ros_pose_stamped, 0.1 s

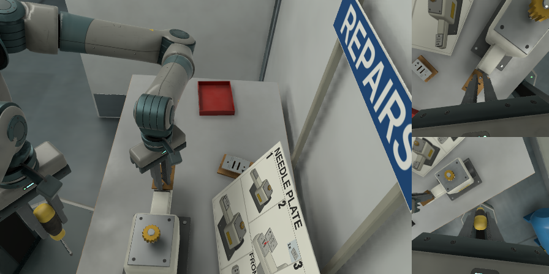R 397 -139 291, 0 0 -100, -42 -91 0, 29. L 511 110 122, 1 0 -100, -56 -83 -1, 15. Base. Camera 724 -343 870, -15 64 -75, 96 27 4
right_pose: {position: {x: 0.3966, y: -0.1390, z: 0.2914}, orientation: {x: 0.976, y: -0.218, z: 0.000, w: 0.000}}
right_gripper: {position: 0.0288}
left_pose: {position: {x: 0.5113, y: 0.1098, z: 0.1222}, orientation: {x: -0.957, y: 0.291, z: -0.004, w: 0.002}}
left_gripper: {position: 0.0152}
base: {forward: 0.0000, left: 0.0000, turn_left: 0.000}

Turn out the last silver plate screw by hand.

right_pose: {position: {x: 0.3966, y: -0.1390, z: 0.2917}, orientation: {x: 0.976, y: -0.218, z: 0.000, w: 0.001}}
right_gripper: {position: 0.0000}
left_pose: {position: {x: 0.5109, y: 0.1096, z: 0.1223}, orientation: {x: -0.844, y: 0.536, z: -0.004, w: 0.000}}
base: {forward: 0.0001, left: 0.0000, turn_left: 0.000}
